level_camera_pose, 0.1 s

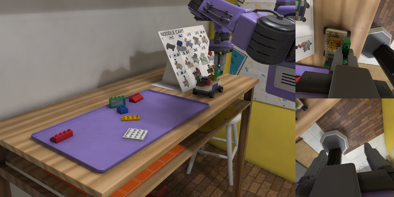R 575 122 1256, 0 100 0, 87 0 49, 94. L 320 305 1272, -1 100 -1, 80 0 -60, 14. Camera 424, 0 34 94, 100 0 0
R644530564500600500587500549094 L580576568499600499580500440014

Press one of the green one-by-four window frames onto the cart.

L580578568500600500581500441000
